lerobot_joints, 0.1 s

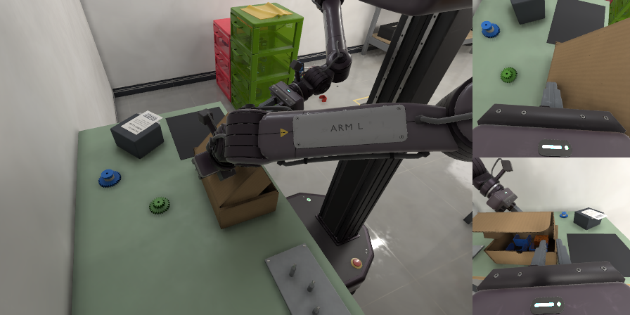R joints -31 28 -56 102 57 8 14, 306 -106 956, 95 7 -29, 9 -100 4, 20. L joints 38 26 -60 71 -54 -11 25, 493 14 918, 8 -57 -82, -99 -14 0, 0. Torso joints 931. Base. Camera 612 465 1396, -28 -67 -69, -93 38 0
{"right_j1.pos": -30.5, "right_j2.pos": 28.1, "right_j3.pos": -56.4, "right_j4.pos": 102.3, "right_j5.pos": 57.1, "right_j6.pos": 7.5, "right_j7.pos": 13.8, "right_grip.pos": 18, "left_j1.pos": 38.2, "left_j2.pos": 26.3, "left_j3.pos": -60.4, "left_j4.pos": 71.2, "left_j5.pos": -53.6, "left_j6.pos": -11.0, "left_j7.pos": 24.8, "left_grip.pos": 0, "t1.pos": 931.0, "forward.pos": 0.0, "left.pos": 0.0, "turn_left.pos": 0.0}

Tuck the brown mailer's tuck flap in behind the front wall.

{"right_j1.pos": -31.8, "right_j2.pos": 35.9, "right_j3.pos": -56.7, "right_j4.pos": 120.5, "right_j5.pos": 52.1, "right_j6.pos": -12.1, "right_j7.pos": 4.0, "right_grip.pos": 0, "left_j1.pos": 38.2, "left_j2.pos": 26.1, "left_j3.pos": -60.5, "left_j4.pos": 71.0, "left_j5.pos": -53.7, "left_j6.pos": -11.0, "left_j7.pos": 24.8, "left_grip.pos": 0, "t1.pos": 930.6, "forward.pos": -0.1, "left.pos": -0.2, "turn_left.pos": 0.0}
